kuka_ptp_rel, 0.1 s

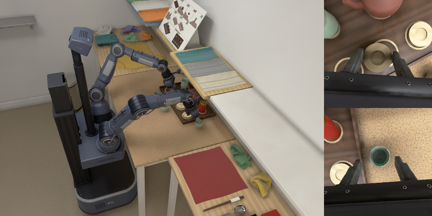R joints 9 28 17 79 -38 53 20, 616 -260 873, 44 -3 -90, -5 -100 1, 67. L joints -13 34 10 80 -25 49 0, 594 58 861, 38 -22 -90, -50 -87 0, 59. Torso joints 314. Base. Camera -40 -1308 1993, 28 70 -65, 94 -34 3

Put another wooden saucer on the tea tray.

R: PTP_REL {A1 0.37, A2 0.07, A3 0.16, A4 -0.13, A5 0.27, A6 -0.11, A7 -0.93}
L: PTP_REL {A1 -0.45, A2 0.43, A3 -0.20, A4 0.18, A5 -0.25, A6 -0.51, A7 0.61}
L: GRIP(53.7)
